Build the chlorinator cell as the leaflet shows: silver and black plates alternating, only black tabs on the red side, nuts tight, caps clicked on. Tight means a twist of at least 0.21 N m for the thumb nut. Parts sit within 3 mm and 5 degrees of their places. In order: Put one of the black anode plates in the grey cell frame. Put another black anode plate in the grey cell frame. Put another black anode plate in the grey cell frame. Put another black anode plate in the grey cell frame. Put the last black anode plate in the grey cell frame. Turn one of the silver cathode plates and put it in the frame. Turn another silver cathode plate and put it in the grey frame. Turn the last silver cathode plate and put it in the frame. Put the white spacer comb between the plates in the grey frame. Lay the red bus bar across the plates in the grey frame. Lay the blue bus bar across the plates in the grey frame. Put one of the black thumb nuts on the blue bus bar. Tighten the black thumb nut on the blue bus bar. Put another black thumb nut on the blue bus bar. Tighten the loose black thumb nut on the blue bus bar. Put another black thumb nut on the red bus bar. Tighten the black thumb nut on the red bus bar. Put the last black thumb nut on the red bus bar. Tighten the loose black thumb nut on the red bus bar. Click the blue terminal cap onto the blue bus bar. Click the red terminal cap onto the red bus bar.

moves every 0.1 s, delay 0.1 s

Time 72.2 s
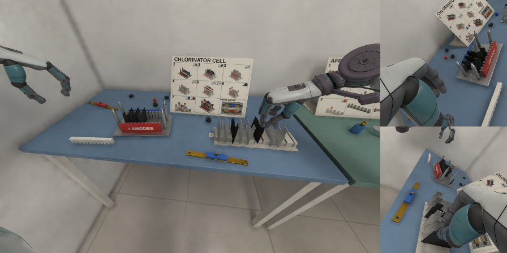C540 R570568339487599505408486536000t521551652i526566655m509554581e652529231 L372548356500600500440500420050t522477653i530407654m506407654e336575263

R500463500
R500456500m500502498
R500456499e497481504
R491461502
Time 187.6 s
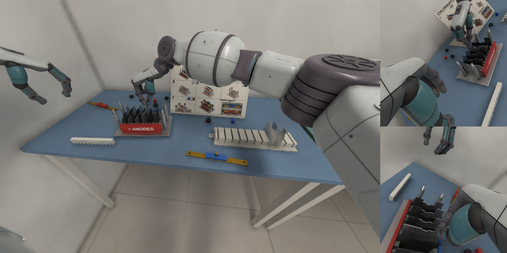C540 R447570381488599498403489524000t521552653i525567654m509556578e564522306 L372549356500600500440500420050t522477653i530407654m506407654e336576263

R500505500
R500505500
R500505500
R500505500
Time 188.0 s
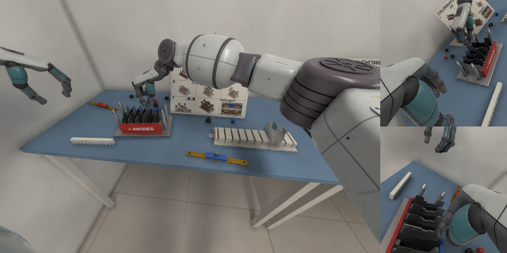C540 R447572381488599498403489523000t521552653i525567654m509556578e565524306 L372549356500600500440500420050t522477653i530407654m506407654e336576263

R500504500
Re500497500
hold
hold
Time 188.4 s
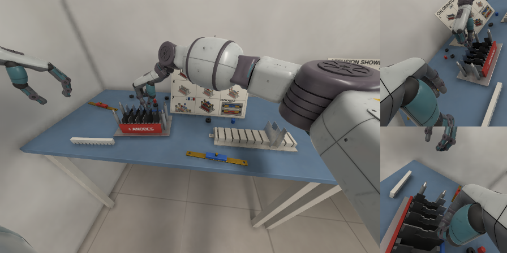C540 R447573381488599498403489523000t521552653i525567654m509556578e564524306 L372549356500600500440500420050t522477653i530407654m506407654e336576263

hold
hold
R500500500t506522491i504477490
Rt502506498i501493498
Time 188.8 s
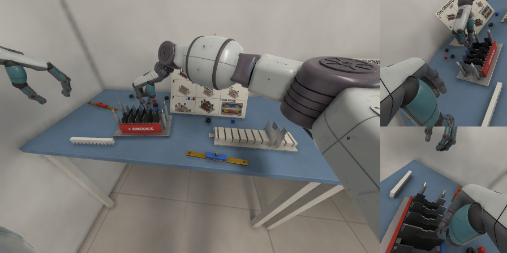C540 R447573381488599498403489523000t521552653i525567654m509556578e564523306 L372549356500600500440500420050t522477653i530407654m506407654e336576263

Rt500499500i500501500
hold
Rt501500500i500501500
Rt501500500
Rt501498500i500502500
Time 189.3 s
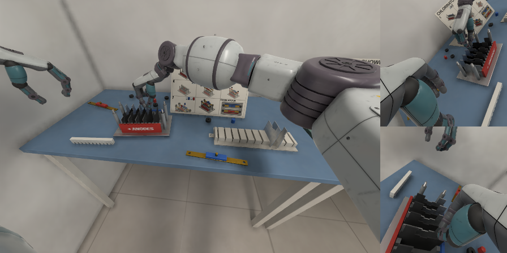C540 R447573381488599498403489524000t521549653i525569655m509556578e565523306 L372549356500600500440500420050t522477653i530407654m506407654e336576263

Rt501497499i500502499
Ri500502499
Rt500498500m500500502
Rt500498501i500501501
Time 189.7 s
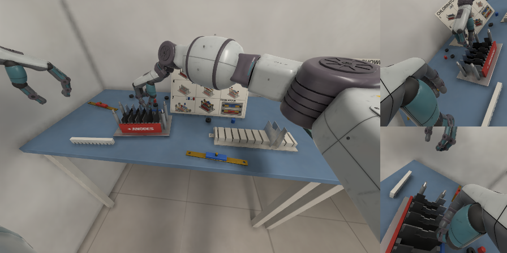C540 R447573381488599498403489524000t522547652i525571654m509556578e564523306 L372549356500600500440500420050t522477653i530407654m506407654e336576263

Rt500498501m500499509
Ri499500501m500499505
Rt500499500i499500500m500499509
Rt500499500m500500507
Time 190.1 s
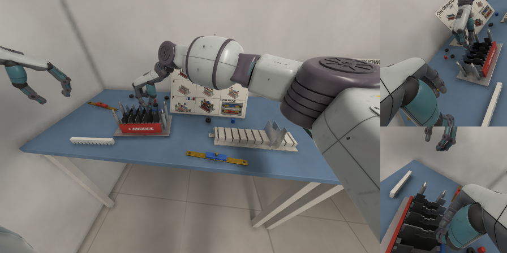C540 R447573381488599498403489524000t521545653i525572655m509555585e564523306 L372549356500600500440500420050t522477653i530407654m506407654e336576263

hold
R500498500m500500503
R500490500
R501480500
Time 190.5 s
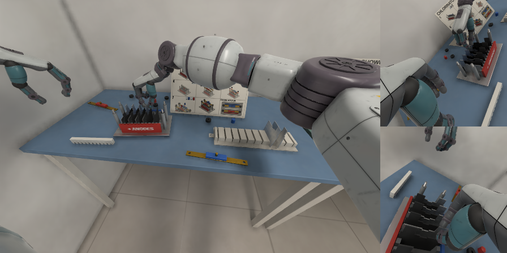C540 R447573381488599498403489523000t521544653i524572655m509554592e564523306 L372549356500600500440500420050t522477653i530407654m506407654e336576263

R502468499
R505462497500503500500e506475496
R513468495501509500500
R522480492500515499500
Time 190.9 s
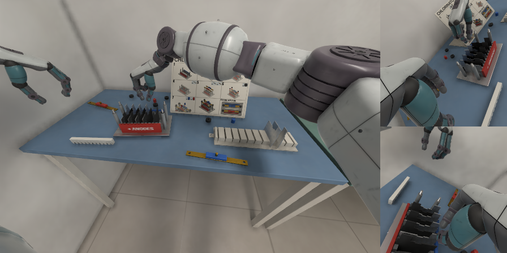C540 R448561380488599498404488525000t521544653i524572655m509554593e565516305 L372548356500600500440500420050t522477653i530407654m506407654e336575263

R528490492500518499500
R529497491500519500500e533465481
R528500491500519500500
R527500491500518500500
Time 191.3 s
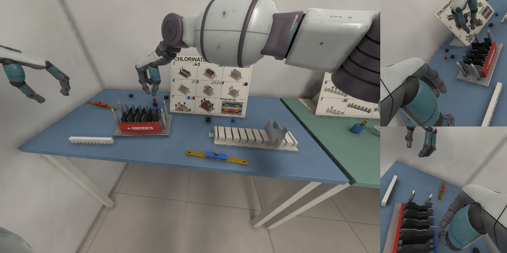C540 R457555377489599501412489547000t521544653i524572655m509554593e578502298 L372547356500600500440500420050t522477653i530407654m506407654e335575263

R527500491500518500500
R528501491500519500500e518467480
R527501491500519499500e517475482
R526501491500519499500e516483485
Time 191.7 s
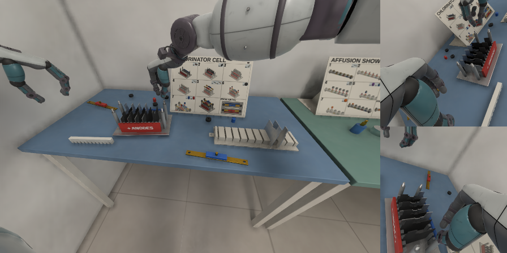C540 R469555374489599504428489568000t521544653i524572655m509554593e587488290 L372548356501600500440500420050t522477653i530407654m506407654e336575263

R526503491500519499500e517492487
R527501491500519499500e518496488
R527500491500519499500e518499490
R527499491500519499500
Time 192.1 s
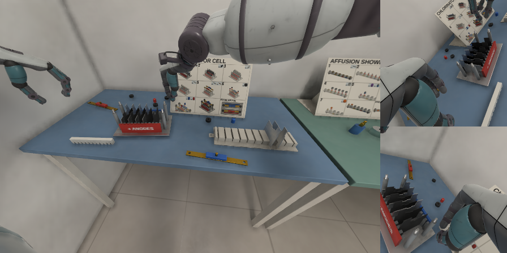C540 R480557370491599507449489585000t521544653i524572655m509554593e595484284 L372549356500600500440500420050t522477653i530407654m506407654e336575263

R527499491499519499500
R527500490499519499500e512498490
R527500491499519499500e514506493
R528502492499519499500
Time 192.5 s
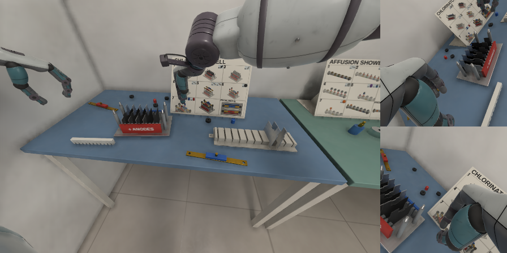C540 R492557367494599509474490596000t521544653i524572655m509554593e601483280 L372549356500600500440500420050t522477653i530407654m506407654e336576263

R528500493499519499500
R527500492499518498500
R526500491499519498500e506500496
R525501491499519499500e508507499
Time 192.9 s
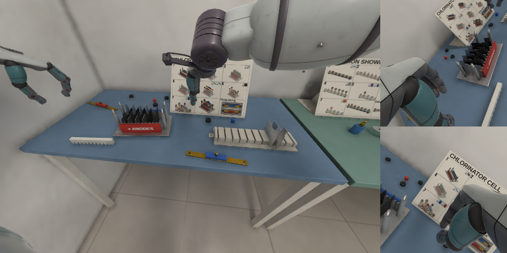C540 R503557363496599510500490600000t521544653i524572655m509554593e605483276 L372548356500600500440500420050t522477653i530407654m506407654e336575263

R526502492499519499500
R527502492499519499500
R526501491499519499500
R526500491499519499500
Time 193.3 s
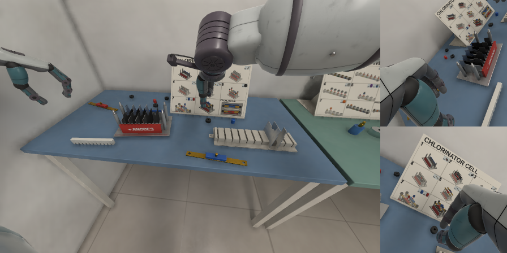C540 R514558360499600510526491596000t521544653i524572655m509554593e609485275 L372550356500600500440500420050t522477653i530407654m506407654e336576263

R527500491499519498500
R527501492498519498500e503503499
R527501492498519499500e505511501
R527501492498519499500
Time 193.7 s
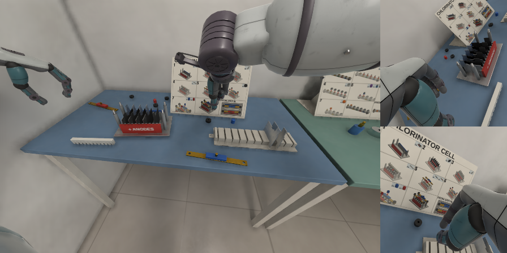C540 R525557356502600510551491586000t521544653i524572655m509554593e610484273 L372549356500600500440500420050t522477653i530407654m506407654e336576263

R527501492499519499500
R526500491499519499500
R526501491498519499500
R527500492498519499500e501495497
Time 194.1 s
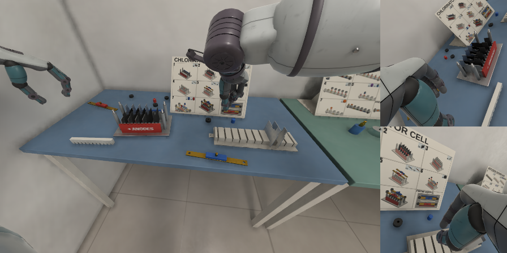C540 R537557353504600508572491569000t521544653i524572655m509554593e613486272 L372549356500600500440500420050t522477653i530407654m506407654e336576263

R528501492498519500500e499488494
R528500492498519500500
R528500492498519500500
R528500492499519499500e503499496
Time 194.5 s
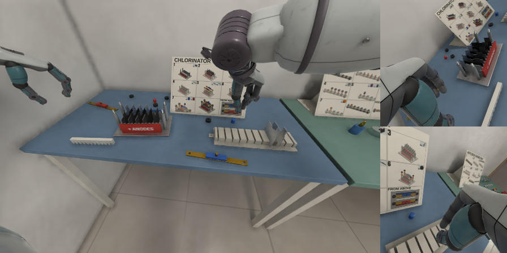C540 R548557349506600505588493547000t521544653i524572655m509554593e614484270 L372549356500600500440500420050t522477653i530407654m506407654e336576263

R528501492499519499500
R527500492498519500500
R526500491498519500500
R526502491499519500500e504499496
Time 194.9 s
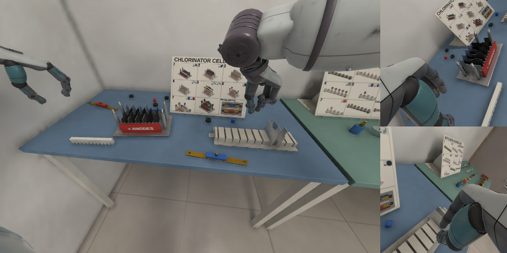C540 R560557346507600503597493522000t521544653i524572655m509554593e617484267 L372548356500600500440500420050t522477653i530407654m506407654e336575263

R526501492499519500500e500491494
R526499492498519500500e498486493
R526500491498519500500
R526501492499518500500e505499494
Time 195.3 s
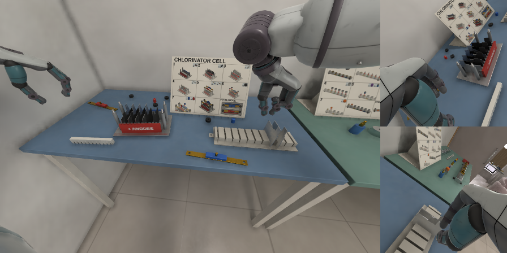C540 R571557342506600500600494495000t521544653i524572655m509554593e618482265 L372549356500600500440500420050t522477653i530407654m506407654e336575263

R526510492499517500500e504500495
R523516493499515500500e499493497
R513521496500509499500
R503519499
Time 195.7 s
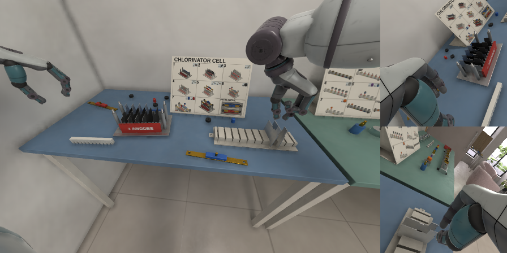C540 R581561338506600498596494471000t521544653i524572655m509554593e619481262 L372548356500600500440500420050t522477653i530407654m506407654e336575263

R499514500
hold
hold
hold
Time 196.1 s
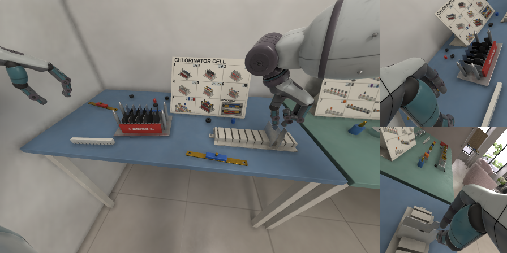C540 R582567338507600498595493469000t521544653i524572655m509554593e620483264 L372549356500600500440500420050t522477653i530407654m506407654e336576263

R500500500
hold
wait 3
R500501500
R501503500
